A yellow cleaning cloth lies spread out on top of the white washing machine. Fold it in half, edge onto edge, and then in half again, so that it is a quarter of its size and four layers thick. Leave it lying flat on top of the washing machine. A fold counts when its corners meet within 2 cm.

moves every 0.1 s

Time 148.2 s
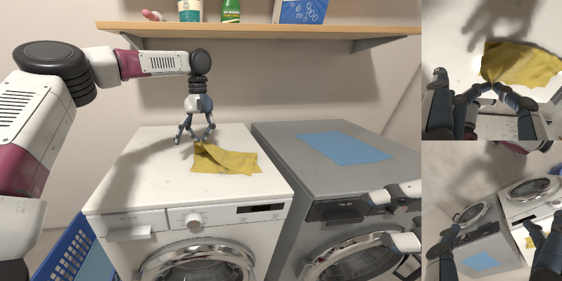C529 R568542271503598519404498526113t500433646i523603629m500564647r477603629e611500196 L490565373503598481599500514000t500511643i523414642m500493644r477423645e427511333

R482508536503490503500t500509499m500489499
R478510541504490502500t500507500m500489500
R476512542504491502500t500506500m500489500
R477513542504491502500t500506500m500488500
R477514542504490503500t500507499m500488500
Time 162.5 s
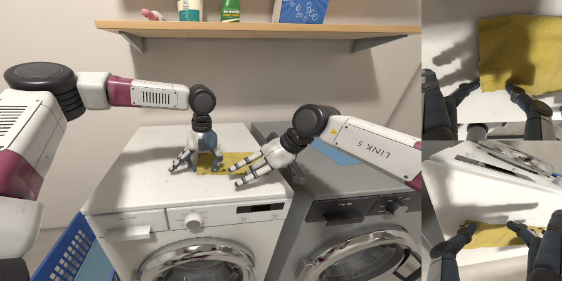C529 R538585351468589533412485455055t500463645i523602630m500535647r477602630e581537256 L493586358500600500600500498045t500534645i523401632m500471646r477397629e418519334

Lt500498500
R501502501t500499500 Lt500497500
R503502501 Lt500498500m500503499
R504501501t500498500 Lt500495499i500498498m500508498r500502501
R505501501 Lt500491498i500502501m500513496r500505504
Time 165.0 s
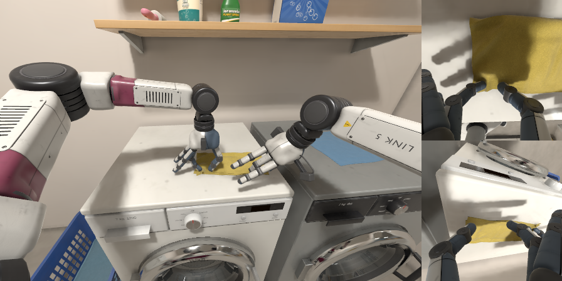C529 R539580348467589533412484455056t500462645i523602630m500535647r477602630e584534254 L494586359500600500600500498020t500520645i523398630m500482647r477404635e419519334

L500503500t500502500m500498500r500496497
L499503500m500497500r500496496
L498503500r500496496
L497502500t500505501m500495501
L497502500m500494501
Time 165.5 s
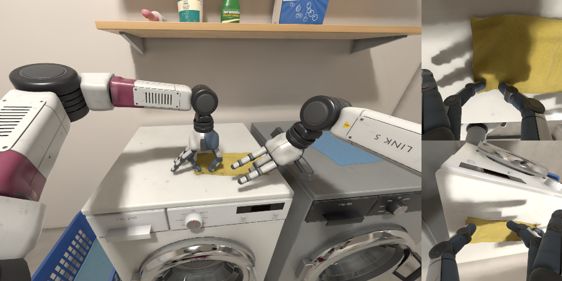C529 R539580348467589533412484455056t500462645i523602630m500535647r477602630e584534254 L494587359500600500600500498023t500522644i523399630m500481646r477398630e419519334

L497502500t500507501m500491501
L497502500m500493501
L497502500t500509501m500489501
L497502500m500491501
L497502500t500511500m500488500
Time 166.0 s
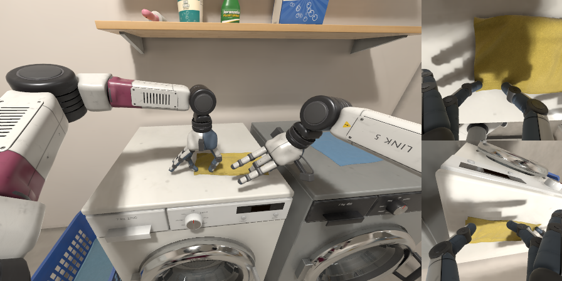C529 R539580348467589533412484455056t500462645i523602630m500535647r477602630e584534254 L493587359500600500600500498035t500527645i523399630m500474646r477398629e418520334

L497501501
Lt500510500m500490500
L499500500m500497501
L499496500m500503501
L499491500t500502501m500506501
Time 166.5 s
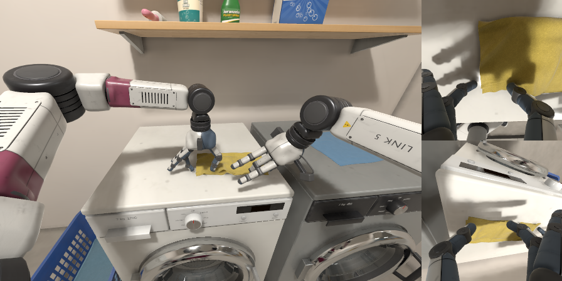C529 R539580348467589533412484455056t500462645i523602630m500535647r477602630e584534254 L492586359500600500600500498052t500537645i523399630m500467647r477398629e417520333

L500485500t500497501m500505500
L501483500t500494500
L500488500t500494500
hold
L500500500
hold
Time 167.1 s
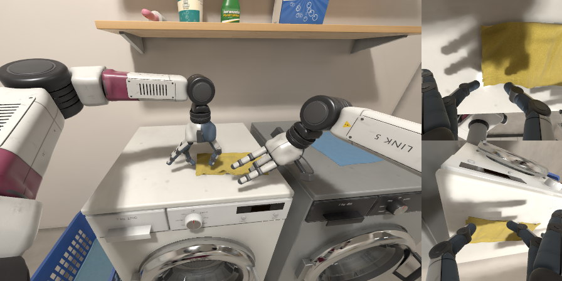C529 R539580348467589533412484455056t500462645i523602630m500535647r477602630e584534254 L492580359500600500600500498043t500532645i523399630m500470647r477398629e417517333

Lt500498500m500501500
R499501501 L493499496500501503500t500499500e498504501
R499503503 L485499490500501508500e496506502
R499505504 L480501488500501511500e497504501
R499505503 L480503488500501512500e499500500
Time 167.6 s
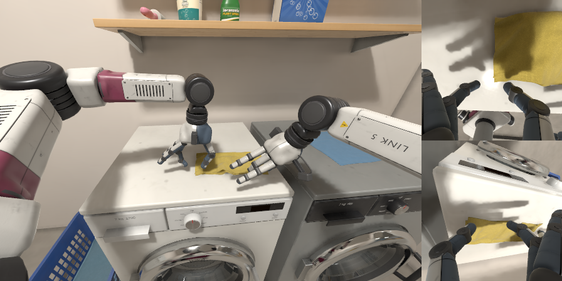C529 R538580349467589533412484455056t500462645i523602630m500535647r477602630e583534254 L485579354488599500599512497042t500531645i523399630m500471647r477398629e415518332

R499507501 L483507491500500509500e499502499
R499509501 L489512495
R500509501 L495513499
R500509500 L499510500
R501505501 L500506500
